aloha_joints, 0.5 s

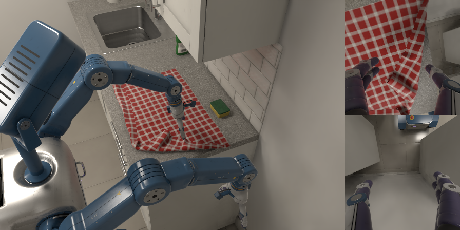R joints 131 0 65 0 -65 -90, 659 -225 1015, 0 0 -100, 0 100 0, 126, tips 0 -75 146, 12 74 147, -12 74 147. L joints 138 2 83 7 -46 67, 645 213 1002, 16 -11 -98, -30 -95 6, 100, tips 0 59 146, 12 -58 147, -12 -58 147. Torso joints 717. Camera 253 -686 2095, 25 65 -72, 93 -38 -2
[2.412, 0.033, 1.446, 0.123, -0.796, 1.168, 0.79, 0.000, 0.059, 0.146, 0.012, -0.058, 0.147, -0.012, -0.058, 0.147, 2.278, 0.000, 1.136, 0.001, -1.127, -1.570, 1.00, 0.000, -0.075, 0.146, 0.012, 0.074, 0.147, -0.012, 0.074, 0.147, 0.717]

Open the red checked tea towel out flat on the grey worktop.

[2.481, 0.179, 1.576, -0.129, -0.850, 1.155, 0.80, 0.000, 0.060, 0.146, 0.012, -0.058, 0.147, -0.012, -0.059, 0.146, 2.277, 0.001, 1.134, 0.000, -1.127, -1.571, 1.00, 0.000, -0.075, 0.146, 0.012, 0.074, 0.147, -0.012, 0.074, 0.147, 0.717]
